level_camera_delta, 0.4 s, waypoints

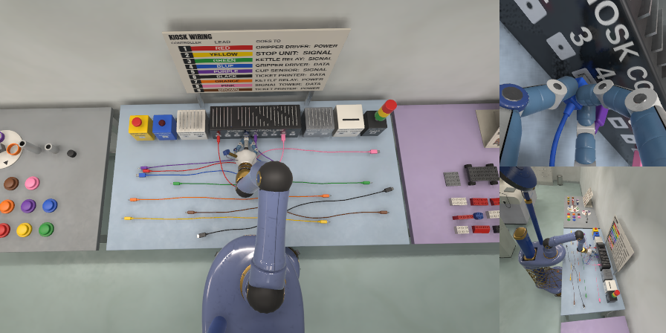R -20 1209 438, 0 43 90, 89 -42 20, 5, tips 0 -14 145, 2 1 139, -12 11 146. Base. Camera 1264, 0 97 26, 100 0 0

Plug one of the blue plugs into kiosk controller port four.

R501501515500500500501t500518490i488493491m524482482 B500500500
